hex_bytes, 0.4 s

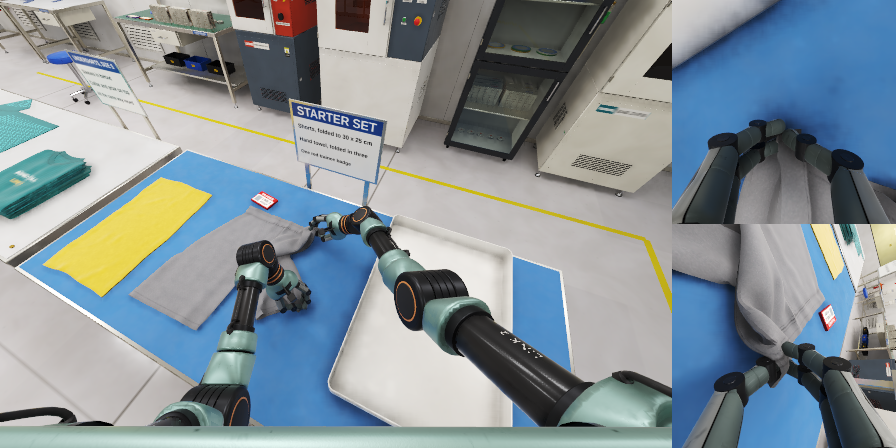R -73 687 550, -68 62 39, -27 -71 65, 0, tips 0 -6 146, 12 5 147, -12 5 148. L -106 737 297, 38 91 -16, -76 21 -61, 0, tips 0 7 141, 12 -7 143, -12 -8 143. Base. Head 0 50. Camera 756, 0 77 64, 100 0 0

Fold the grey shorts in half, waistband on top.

800800800800800800FFF8008008008008008008008008008027DF7F985B803824FFF80078D7C880085C7DC8008587DE800800800800800
